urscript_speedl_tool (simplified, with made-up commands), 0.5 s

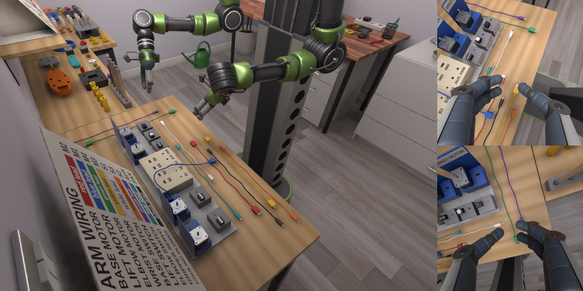R -275 548 901, -11 98 -14, -39 8 92, 20, tips 0 -19 146, 12 18 147, -12 18 147. L -44 551 742, -46 86 24, 59 9 80, 26, tips 0 22 145, 12 -21 146, -12 -21 147. Base. Camera 1502, 1 70 72, 100 -2 0

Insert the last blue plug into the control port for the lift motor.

right: speedl(in_tool([0.000, 0.001, 0.000, 0.00, 0.00, 0.00]), a=5)
right: rq_move(214)
right: set_thumb([0.000, 0.000, 0.000])
right: set_index([0.000, 0.000, 0.000])
right: set_middle([0.000, 0.000, 0.000])
left: speedl(in_tool([-0.057, -0.061, -0.026, 0.18, 0.14, 1.03]), a=5)
left: rq_move(203)
left: set_thumb([0.000, 0.000, 0.000])
left: set_index([0.000, 0.000, 0.000])
left: set_middle([0.000, 0.000, 0.000])
set_base([0.000, 0.000, 0.000])
